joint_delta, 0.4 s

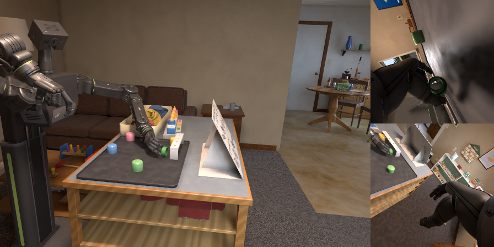R joints 30 126 -25 102 137 -60 -25, 384 -473 332, 0 0 -100, 96 29 0, 56, tips 13 5 105, 20 74 105, 5 74 105, -9 34 55, -18 33 50. L joints 79 37 -108 96 -10 -14 22, 605 32 33, 86 -10 -49, 12 99 0, 44, tips 13 -1 104, 13 -78 105, 5 -37 63, -8 -33 56, -18 -33 50. Torso joints 670. Base. Camera 839 -1154 521, -10 96 -27, 99 11 4

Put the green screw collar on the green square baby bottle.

R500500500500500500500501t500500500i500500500r500500500l500500500 L487493515477489514500478t500485500i500516500m500501500r500500500l500501500 B500500500
